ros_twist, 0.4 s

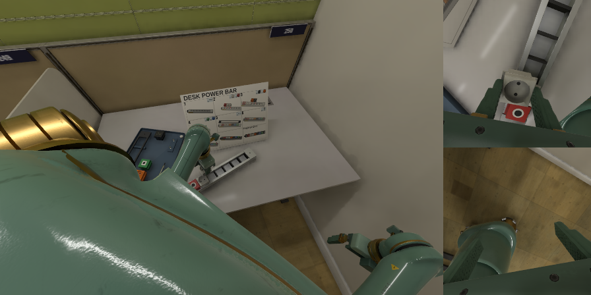R 358 -311 801, 0 0 -100, 0 -100 0, 110. L 290 281 843, -1 0 -100, -25 -97 0, 43. Base. Head 37 56. Camera 103 43 1424, 45 34 -83, 61 -80 0

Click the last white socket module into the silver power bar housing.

right_twist: {linear: {x: 0.000, y: 0.000, z: 0.000}, angular: {x: 0.00, y: 0.00, z: 0.00}}
right_gripper: {position: 0.110}
left_twist: {linear: {x: 0.021, y: -0.065, z: -0.002}, angular: {x: 0.00, y: -0.01, z: -0.17}}
left_gripper: {position: 0.033}
cmd_vel: {linear: {x: 0.000, y: 0.000}, angular: {z: 0.000}}
head: {pan: 0.00, tilt: 0.00}
